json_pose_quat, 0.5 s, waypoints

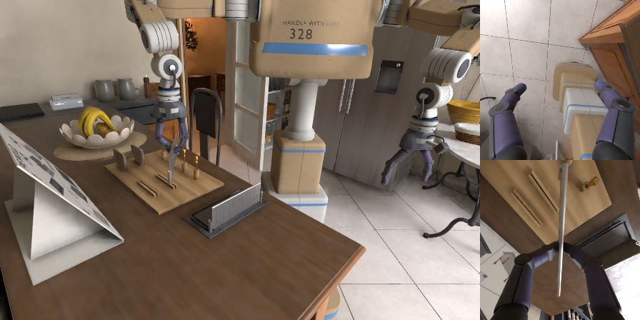R 287 -465 172, 1 0 -100, -6 100 0, 0, tips 0 -7 145, 0 7 146. L 398 203 131, 0 0 -100, 13 -99 0, 113, tips 0 65 146, 0 -65 147. Base. Camera 1036 -315 481, -91 6 -42, 6 100 3
{"right": {"position": [0.287, -0.465, 0.172], "rotation": [0.006, -0.031, 0.999, 0.001], "gripper": 0.000, "thumb": [0.000, -0.007, 0.145], "index": [0.000, 0.007, 0.146]}, "left": {"position": [0.398, 0.203, 0.131], "rotation": [0.001, -0.998, -0.067, -0.002], "gripper": 0.113, "thumb": [0.000, 0.065, 0.146], "index": [0.000, -0.065, 0.147]}, "base": [0.000, 0.000, 0.000]}

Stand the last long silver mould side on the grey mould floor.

{"right": {"position": [0.315, -0.376, 0.172], "rotation": [0.011, 0.257, 0.966, 0.012], "thumb": [0.000, 0.008, 0.138], "index": [0.000, -0.015, 0.134]}, "left": {"rotation": [0.000, -0.998, -0.067, -0.002], "index": [0.000, -0.064, 0.147]}}
